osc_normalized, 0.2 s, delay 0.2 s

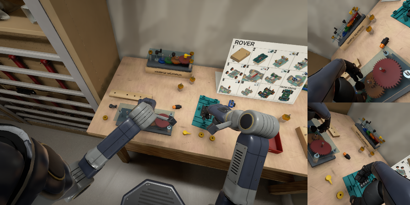R 422 -153 135, 0 0 -100, 91 42 0, 38, tips 15 21 124, 24 73 125, 6 74 125, -10 40 66, -21 39 59. L 436 112 85, 3 15 -99, -100 0 -3, 33, tips 14 -23 124, 24 -70 125, 6 -71 126, -10 -40 60, -21 -40 55. Base. Head 12 55. Camera 103 15 685, 56 12 -82, 21 -98 0

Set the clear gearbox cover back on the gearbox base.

[0.000, 0.000, 0.000, 0.000, 0.000, 0.000, 0.21, 0.000, 0.000, 0.000, 0.000, 0.000, 0.000, 0.000, 0.000, 0.000, 0.000, 0.000, 0.000, 0.000, 0.000, 0.000, 0.004, 0.005, 0.034, 0.000, 0.000, 0.000, 0.29, 0.000, 0.000, 0.000, 0.000, 0.000, 0.000, 0.000, 0.000, 0.000, 0.000, 0.002, 0.006, 0.000, 0.000, 0.000, 0.000, 0.000, 0.000, 0.000, 0.000]
